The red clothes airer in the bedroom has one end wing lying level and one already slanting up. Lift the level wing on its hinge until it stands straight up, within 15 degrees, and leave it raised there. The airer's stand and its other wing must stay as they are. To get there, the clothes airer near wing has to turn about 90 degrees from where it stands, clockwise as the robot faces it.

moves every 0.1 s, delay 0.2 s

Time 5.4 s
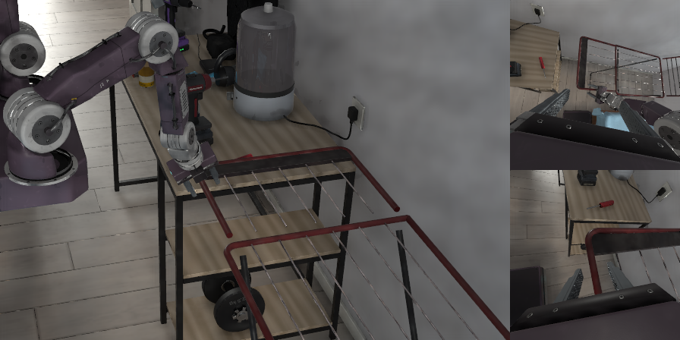C532 R487792706520582553586459530055e460675660 L458676721546588486515477404110e369631706

hold
hold
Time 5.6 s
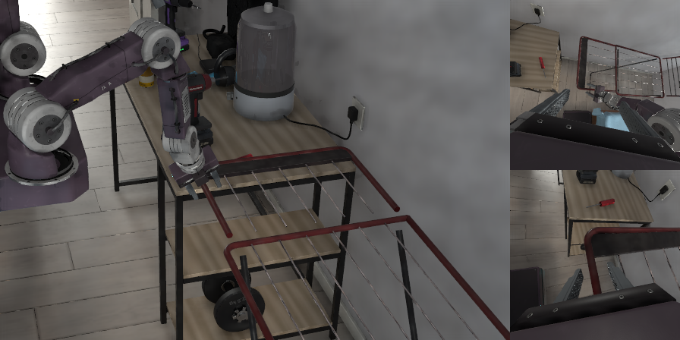C532 R488793707521582553586459530055e460676660 L458676721546588486515476404110e369631706

hold
hold
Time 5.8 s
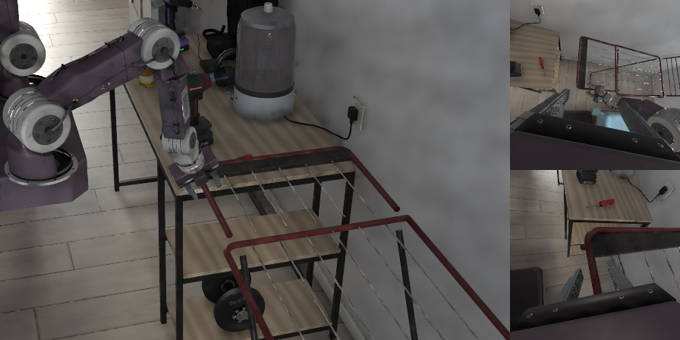C532 R488793707521582553586459530055e460676660 L457676721546588486515477404110e369631706

R500499500500500500460
R500499500500500500460
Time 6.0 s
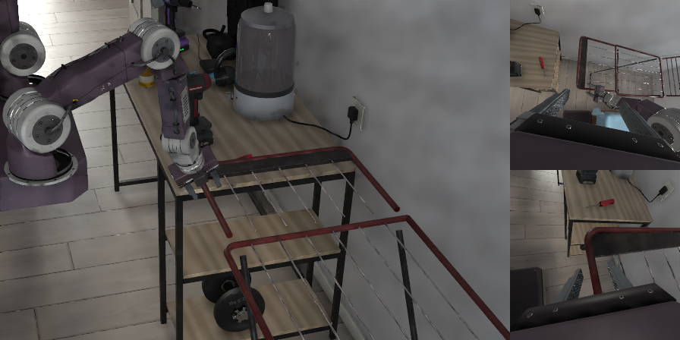C532 R488793707521582553586459530055e460676660 L458676721546588486515476404110e369631706

R499499500500500500460
R499499499500500500462
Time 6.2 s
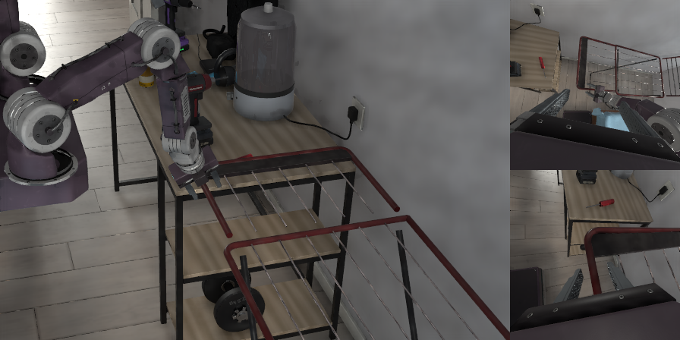C532 R488793707521582553586459530022e460676660 L458676721546588486515476404110e369631706

hold
hold
